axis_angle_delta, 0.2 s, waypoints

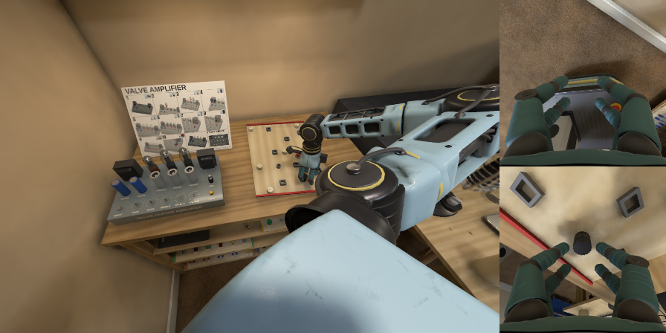R 200 -508 866, -20 -5 -98, 22 -98 0, 36, tips 19 -26 131, 19 26 131, -19 27 131, -19 -27 131. L 51 316 418, -10 0 -99, 98 -17 -10, 40, tips 19 28 131, 19 -28 131, -19 -28 131, -19 27 131. Base. Head -47 50. Camera 103 -58 1399, 44 -47 -77, -73 -68 0

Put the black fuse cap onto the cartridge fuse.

right position: 0.0 0.0 -0.2; rotation: -0.48 -0.88 -0.01 0.1; gripper: 3.6; index: 0.0 0.0 0.0; middle: 0.0 0.0 0.0; ring: 0.0 0.0 0.0
left position: 0.0 0.0 0.0; rotation: -0.42 0.91 0.05 0.1; gripper: 4.0; thumb: 0.0 0.0 0.0; index: 0.0 0.0 0.0; middle: 0.0 -0.1 0.0; ring: 0.0 0.1 0.0
base: 0.0 0.0 0.0
